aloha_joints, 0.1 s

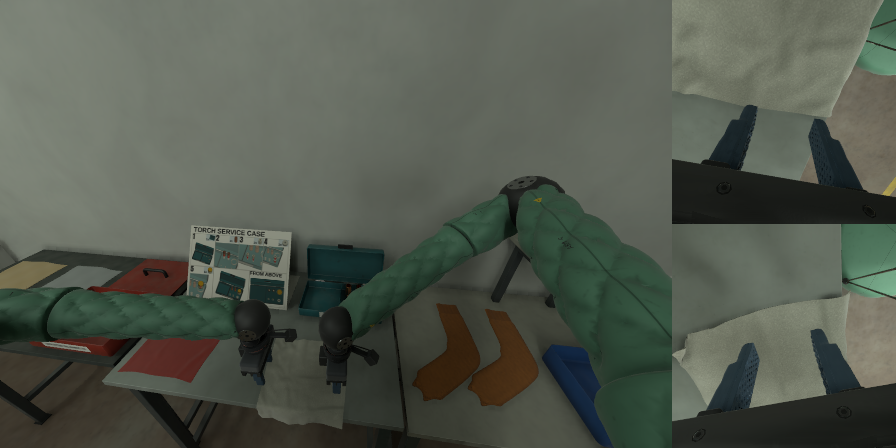R joints 97 25 -126 131 -109 61 25, 478 -21 61, 0 0 -100, -99 10 0, 49. L joints 79 53 -107 134 66 -77 -12, 503 179 67, 0 0 -100, -99 13 0, 49. Torso joints 754. Camera 154 -1 719, 87 -4 -49, -5 -100 0
[1.382, 0.927, -1.862, 2.344, 1.158, -1.347, -0.213, 0.44, 1.692, 0.438, -2.197, 2.285, -1.895, 1.069, 0.430, 0.44, 0.754]

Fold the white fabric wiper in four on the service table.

[1.375, 0.919, -1.860, 2.313, 1.161, -1.336, -0.233, 0.44, 1.686, 0.444, -2.200, 2.254, -1.891, 1.061, 0.397, 0.44, 0.755]
